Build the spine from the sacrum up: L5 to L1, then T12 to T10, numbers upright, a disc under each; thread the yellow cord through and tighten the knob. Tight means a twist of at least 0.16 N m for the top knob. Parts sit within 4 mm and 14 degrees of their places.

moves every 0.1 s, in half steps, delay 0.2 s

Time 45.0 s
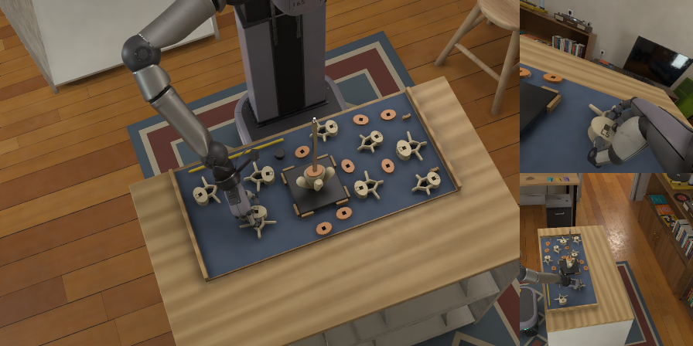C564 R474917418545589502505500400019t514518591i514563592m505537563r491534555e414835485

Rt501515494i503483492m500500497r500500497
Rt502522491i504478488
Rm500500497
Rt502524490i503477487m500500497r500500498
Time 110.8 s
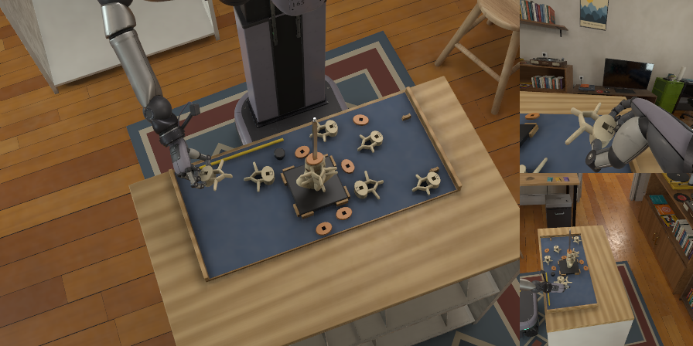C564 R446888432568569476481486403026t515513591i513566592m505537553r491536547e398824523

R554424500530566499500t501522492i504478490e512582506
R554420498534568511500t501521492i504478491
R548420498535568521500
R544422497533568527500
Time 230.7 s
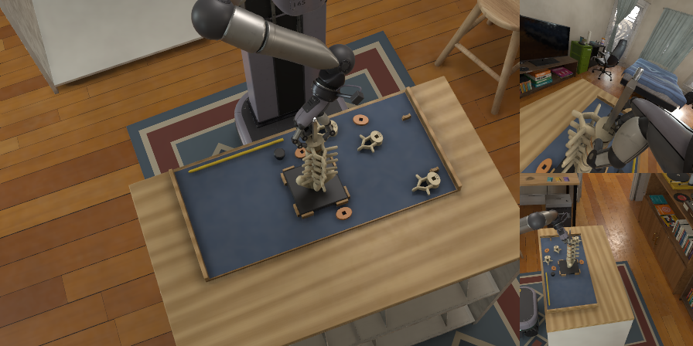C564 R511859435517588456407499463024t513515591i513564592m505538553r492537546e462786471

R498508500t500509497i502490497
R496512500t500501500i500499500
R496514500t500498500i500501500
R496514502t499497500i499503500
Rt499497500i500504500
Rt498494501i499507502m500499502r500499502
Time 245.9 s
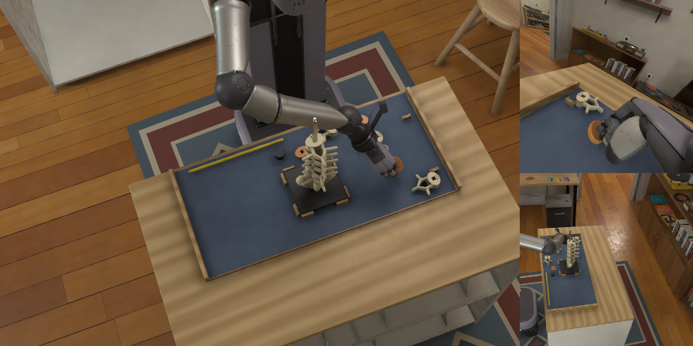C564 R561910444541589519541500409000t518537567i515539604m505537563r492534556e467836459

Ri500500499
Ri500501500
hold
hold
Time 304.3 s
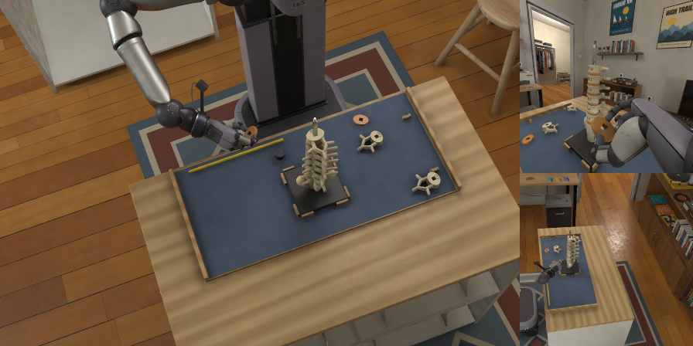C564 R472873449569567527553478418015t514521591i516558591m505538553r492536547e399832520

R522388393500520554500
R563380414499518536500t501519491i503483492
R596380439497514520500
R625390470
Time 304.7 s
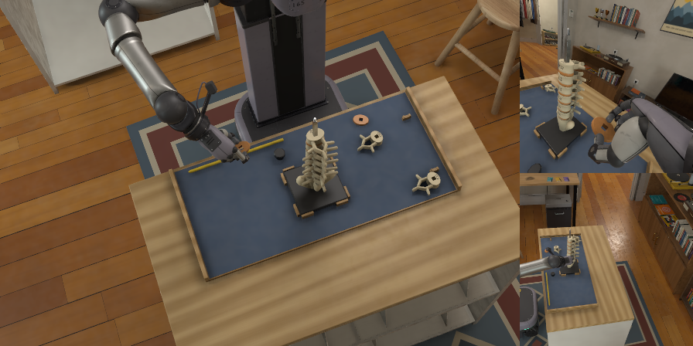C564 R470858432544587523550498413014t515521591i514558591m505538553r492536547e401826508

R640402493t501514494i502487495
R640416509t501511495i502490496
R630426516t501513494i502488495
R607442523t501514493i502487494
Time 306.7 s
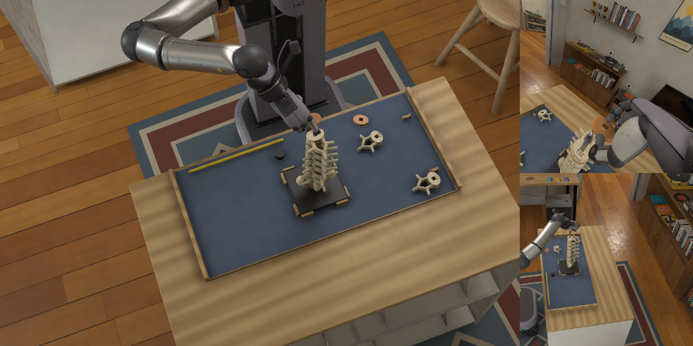C564 R509830434537592515543498410015t514521590i514559592m505538553r492536547e418816480

R511502516492506508500
R510502514494504508500
R508508510
R504514506
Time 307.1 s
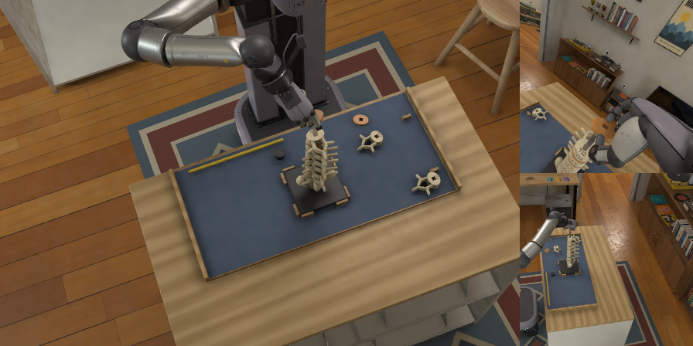C564 R511830436534594509540495408015t514521590i514559592m505538553r492536547e419815479

R502518502
R502518502
R502516502
R502512502
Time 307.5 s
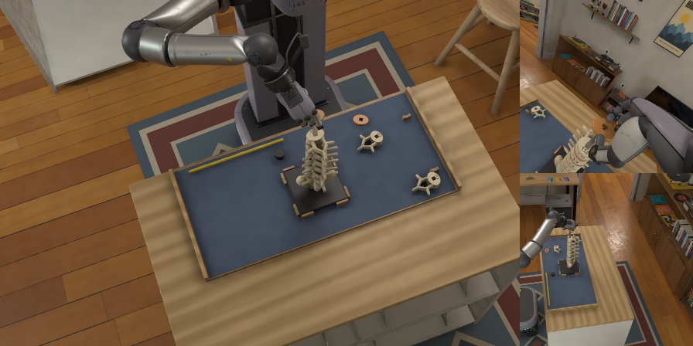C564 R511832436532594508539494408015t514521590i514559592m505538553r492536547e419815479

hold
hold
hold
R502504502
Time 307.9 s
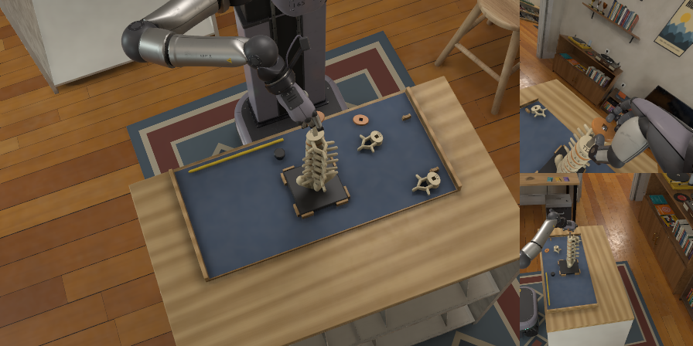C564 R511834437532594508539494408015t514521590i514559592m505538553r492536547e419815479

R502512502
R502522500
R502534502e494516502
R502546502i502490495
R500556502i502489495
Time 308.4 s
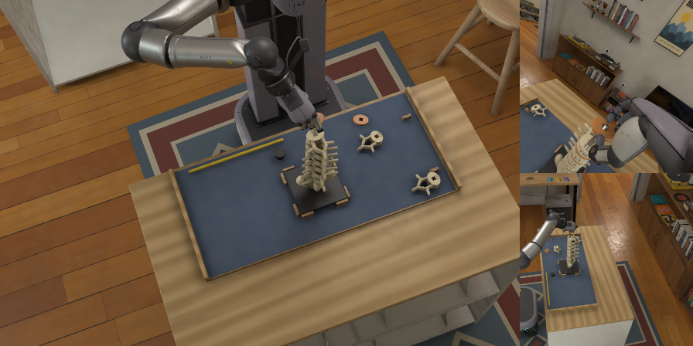C564 R511836436532594508539494408015t514521590i514559592m505538553r492536547e419815479

R500558502t501512496i503486494
R500554504t501514495i503485493
R500544504t501516493i503483491
R500532504t501518493i503481490
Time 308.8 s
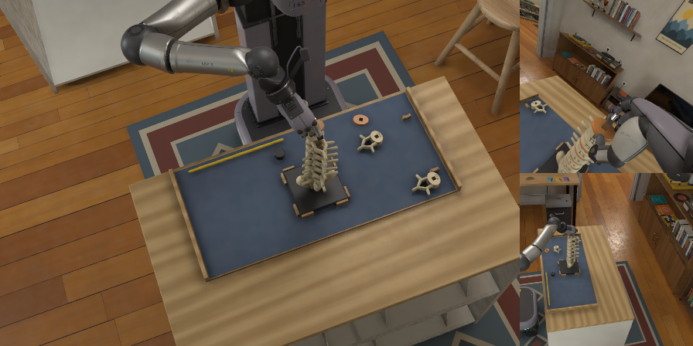C564 R511844436532594508539494408015t515521590i515559592m505538553r492536547e418819480

R500520504t502520491i504479488
hold
hold
hold
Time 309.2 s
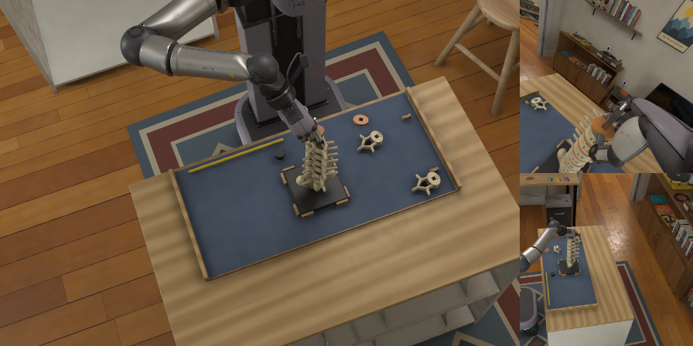C564 R511849436532594508540494408015t515521591i514559592m505538553r492536547e417820480

hold
Rt501515494i503484492
R502502504t500505498i501494498
Rt500499500i500501500
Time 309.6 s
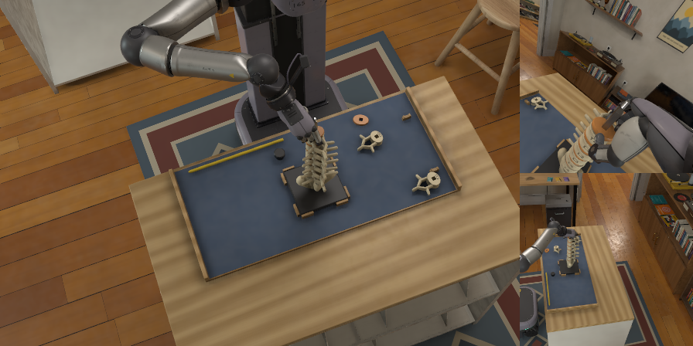C564 R511849436532594508539494408014t515522591i514559592m505538553r492536547e417820481

Rt500497500i500502500
Rt499496501i499503500
Rt499495500i499504500
Rt499495500i499505500m500499504r500499504
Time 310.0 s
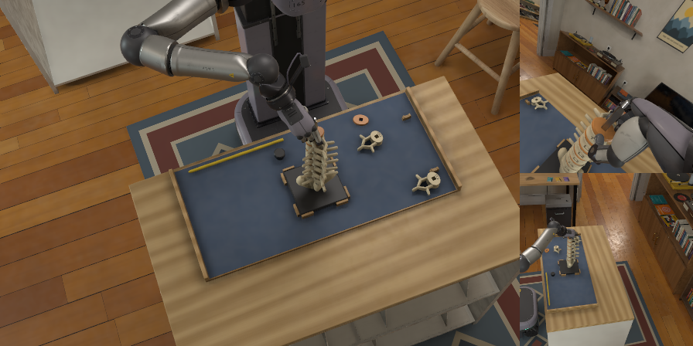C564 R511849436532594508539494408017t515520591i514561592m505538553r492536547e417820480

Rt499496499m500500505r500497505
Rt499497500i500502500m500500505r500498506
Rm500500505r500499505
R502498502i500499499m500499504
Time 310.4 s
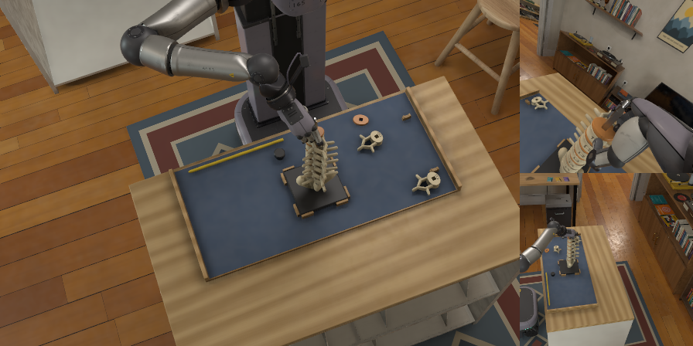C564 R511849436532594508540494408025t514515590i513566592m505537557r492534551e417820481

R498490500m500499504r500500502
R492476500r500500501
R484454493m500500501r500500501
R480432491
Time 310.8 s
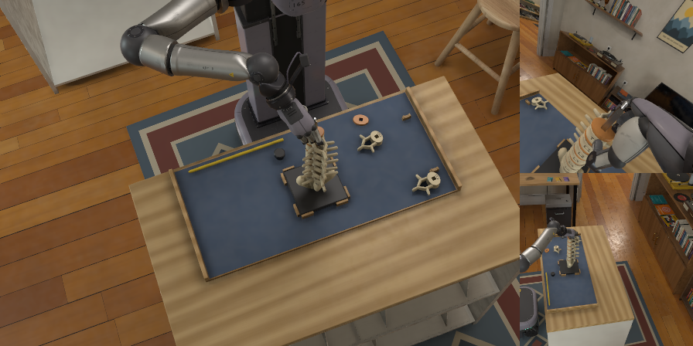C564 R510848436532594508540494408025t513513591i513565591m505536562r492534555e417820481

R482406493
R486390502
R488386512e510468496
R487396518e508476496
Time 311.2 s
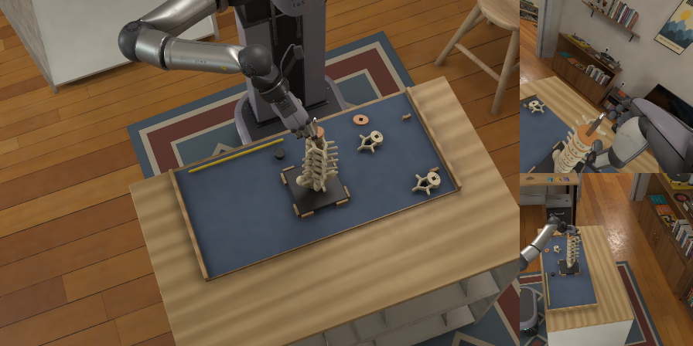C564 R507837435532594508539494408025t513513591i513565591m505536562r492534555e416818482

R489414522
R491434522
R493456518
R496476512
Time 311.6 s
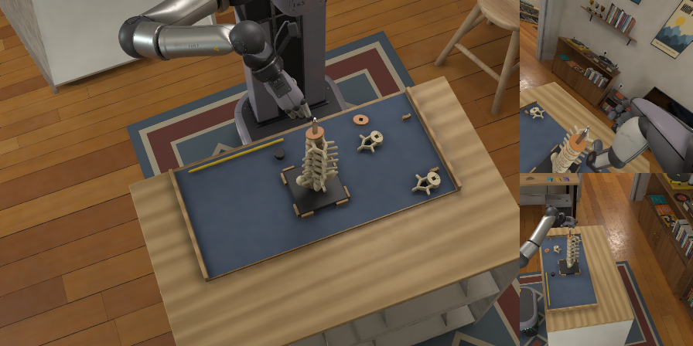C564 R505821437532594508539494408025t513513591i513565591m505536562r492534555e418813481

hold
hold
hold
hold
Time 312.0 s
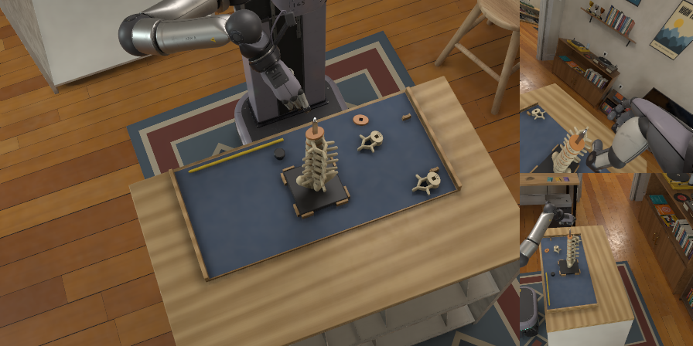C564 R504816439532594508539494408025t513513591i513565591m505536562r492534555e418812481

B500504500
B500517500
B500533500
R514500506498500502500 B500545500
B499547500
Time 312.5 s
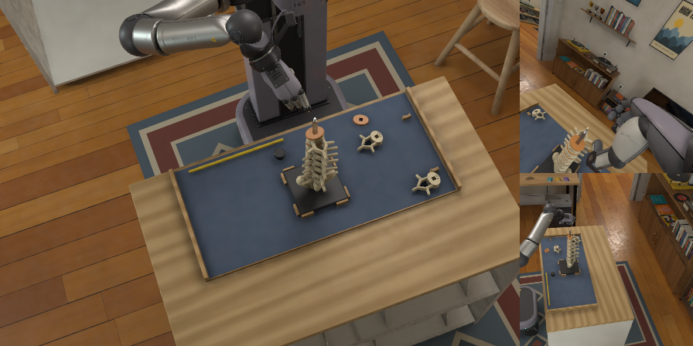C564 R505816439533594508539494408025t513513591i513565591m505536562r492534555e420812482

B499540500
B500526500
hold
hold
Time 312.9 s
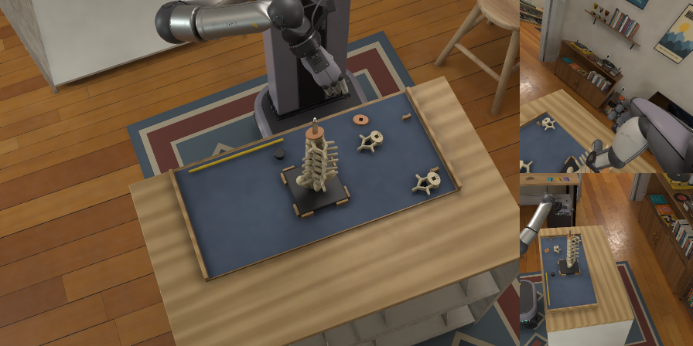C564 R526816447531595507540494408025t513513591i513565591m505536562r492534555e438812488

hold
hold
hold
hold
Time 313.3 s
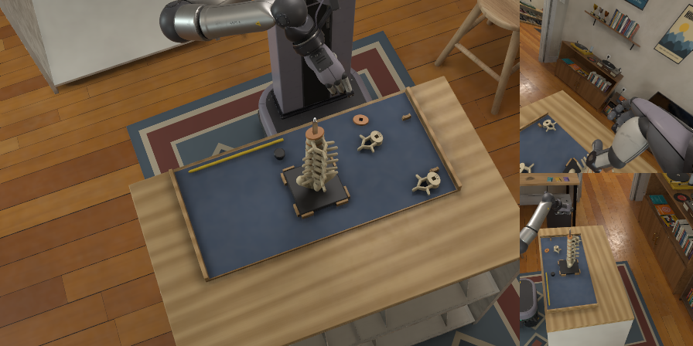C564 R526816446532594508539494408025t513513591i513565591m505536562r492534555e440812489

hold
R500502500
hold
hold
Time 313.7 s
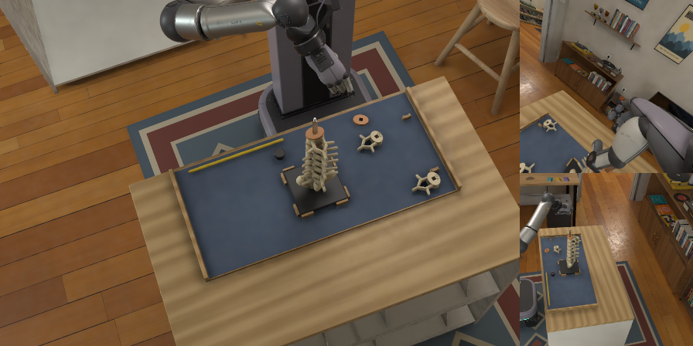C564 R527816447532594507539494408025t513513591i513565591m505536562r492534555e440812489

R528516503500504500500
R552532502500510500500
R584554503502522498500
R604572503502532498500
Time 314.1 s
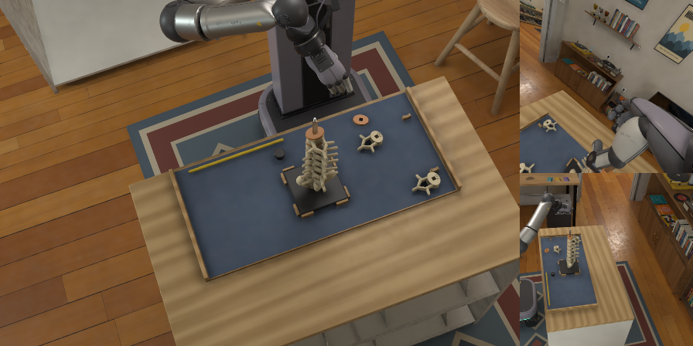C564 R527816447532594507539494408025t513513591i513565591m505536562r492534555e440812489

R618586504502544496500e586486437
R620594502502552494500
R620606502502560494500
R616618500502566492500
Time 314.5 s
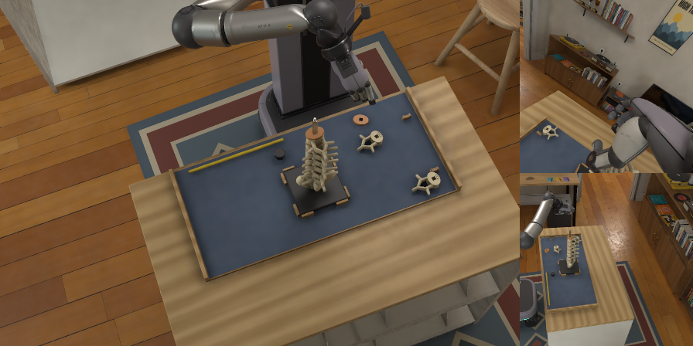C564 R541826447533594504525495403025t513513591i513565591m505536562r492534555e449809481

R604628495500568492500e646518443
R590636489500570492500e644534455
R577642482498570492500e641556465
R571646480498570492500
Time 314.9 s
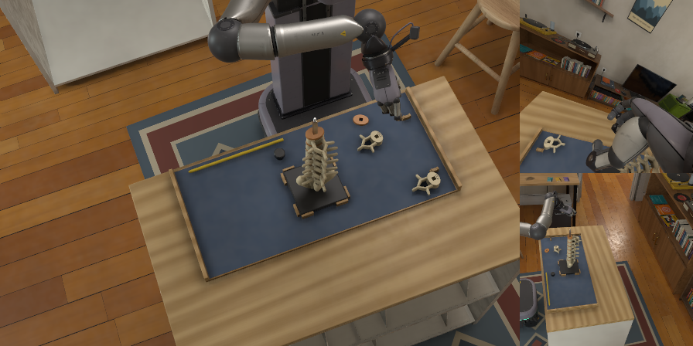C564 R560844446536593494491497400025t513513591i513565591m505536562r492534555e470809471

R565650484496570492500
R560658492496568492500
R552660500496566492500e626596516
R546662503496562494500e615602528
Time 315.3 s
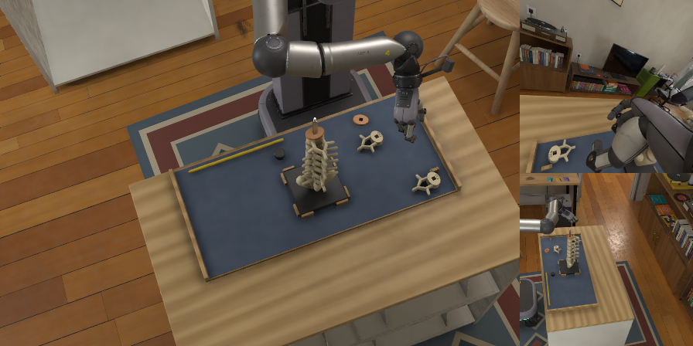C564 R571866442534592480454498411025t513513591i513565591m505536562r492534555e493818466

R540656501496556494500e605604539
R534644499496548496500e593594547
R528620497496536496500
R522600497498526498500
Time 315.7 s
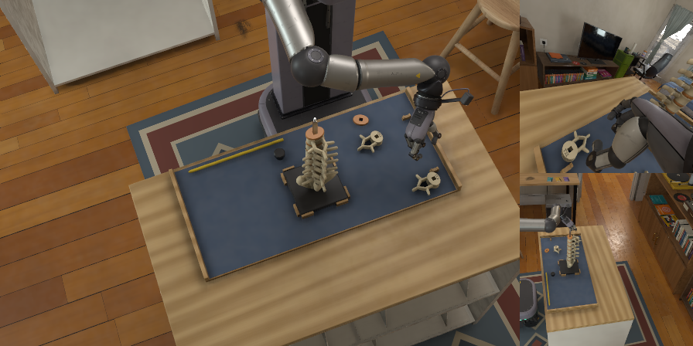C564 R579890441528590468426499433025t513513591i513565591m505536562r492534555e512833470

R516570495498516498500
R510548496498510498500
hold
R502516500
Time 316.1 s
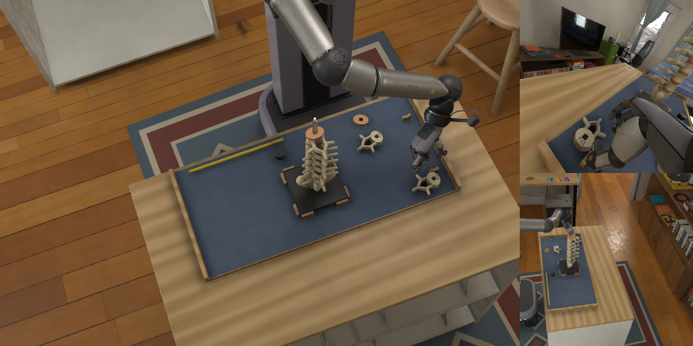C564 R583907440523590462415500447025t513513591i513565591m505536562r492534555e523844477

hold
hold
hold
hold
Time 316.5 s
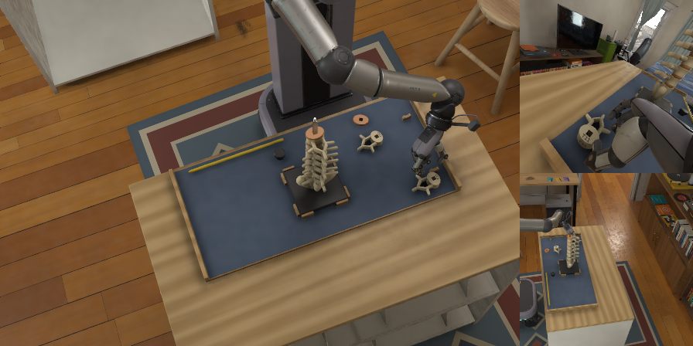C564 R584909440523589461414500448025t513513591i513565591m505536562r492534555e525846478

hold
R500508502
R498510500
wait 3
R500508502
hold
hold
R506522498t500501500i500499500
R512536494t500505499i500495499m500500499r500500499
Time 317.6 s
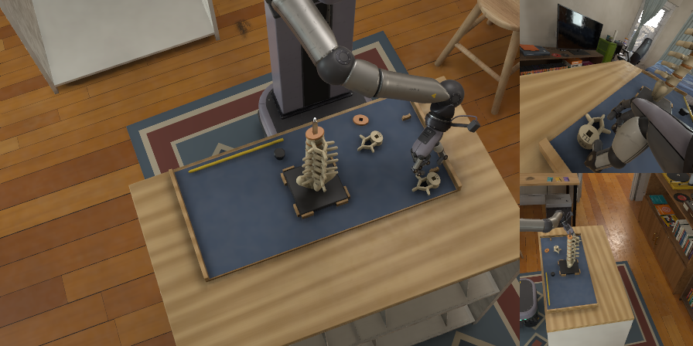C564 R584910439523589461414500448025t513513591i513565591m505536562r492534555e525846478

R516548493t500502500i500498500m500501500r500499500
R516548491500498500500t501506499i501494499m500500498r500500498
R512542490t500499500i500502501m500500501r500500501
R508534490
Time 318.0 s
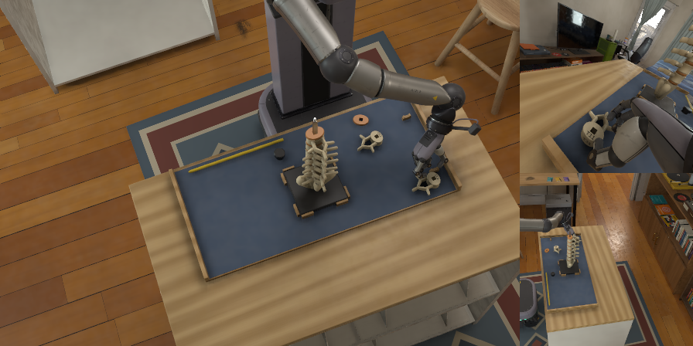C564 R585913439523589461414500448021t513516590i514562591m505537562r492534555e527848480

R504524492r500500501
R502518496
hold
hold
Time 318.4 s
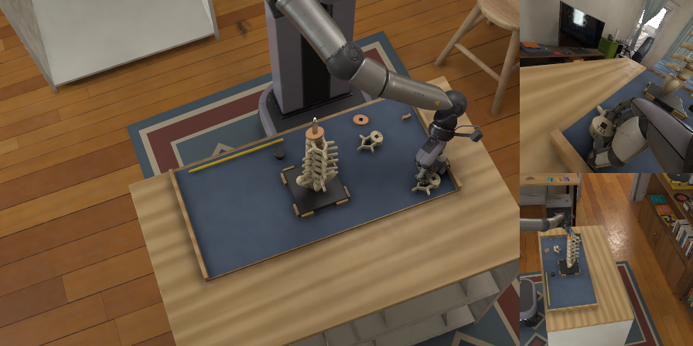C564 R587918437523589461415500448022t513516590i514564592m505537562r492534556e531851484

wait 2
R502508500t501507500i500495500
R502508498t501509500
R502508498t500505500i500495500
Rt500499500i500499500
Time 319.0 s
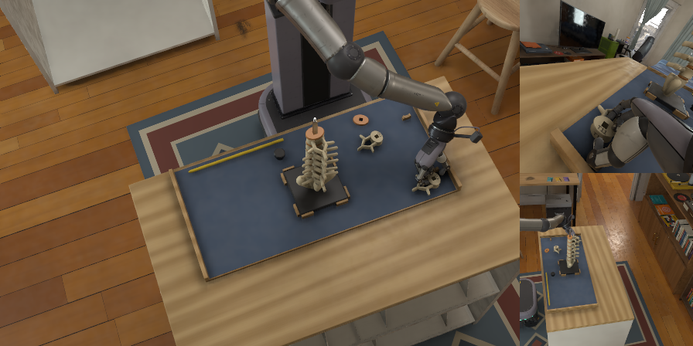C564 R587919437524589462415500448021t514516590i514563592m505537563r492534555e531851484

Rt500504498i502491496m500500499r500500499
Rt501514494i503483491m500500497r500500497
R500500502t502521491i504479488
R498490502i504480489m500500497
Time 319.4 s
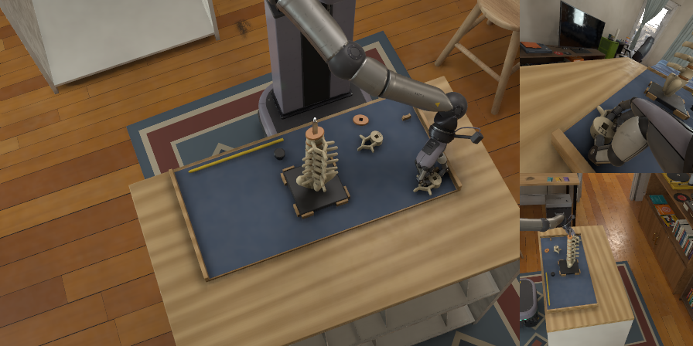C564 R587919436524589461415500448015t514520590i514559591m505537562r492534555e531851485

R488466498500494500500t502523489i504478488m500500497r500500498e467480465
R476442491500486500500t503523489r500500498
R457414483500474500500m500500497r500500498
R441394474500464500500t503523488r500500498
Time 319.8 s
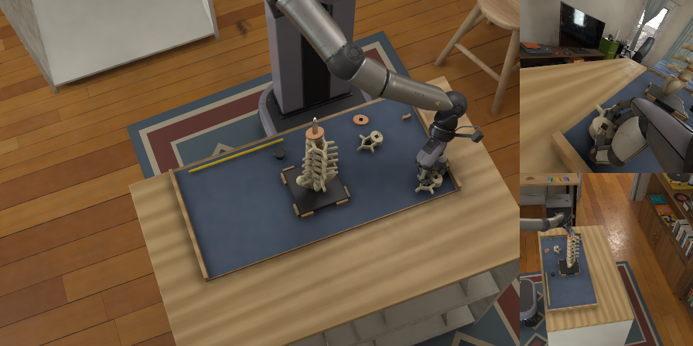C564 R587917436524589462415500447014t514520591i516558591m505537559r492534552e530850483

R429380470500452500500e360410425
R425372466500444500500m500500498r500501498
R425368464500438500500
R425362464500436500500
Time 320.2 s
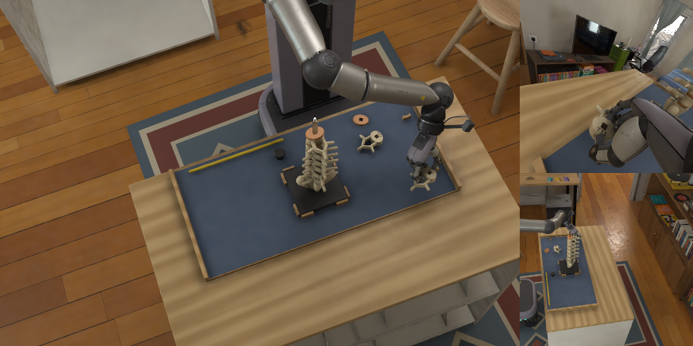C564 R579901433530589466425500433014t514521591i516558592m505537556r492534550e514838471

R423360465500434500500m500501498r500501498e338414499
R421360467500432500500t503521489i503478488e339426517
R421364471500430500500e347440531
R421372475500428500500e361452541
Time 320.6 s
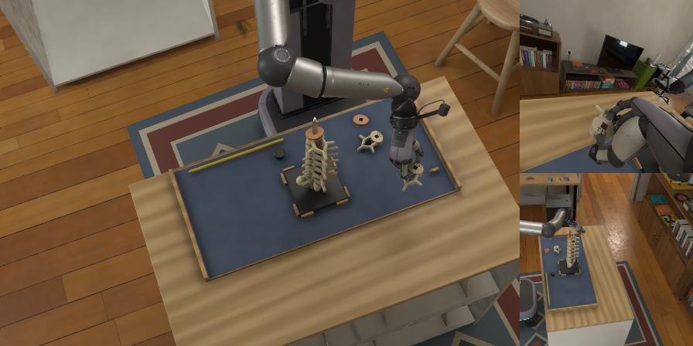C564 R568880427540589478452500412014t514521591i516559592m505537554r492535548e489823466

R422374483500430500500t502521489i504480489r500501500e376462548
R424374492498432500500t502520489
R426370508498434500500t501520490
R427366524498436500500
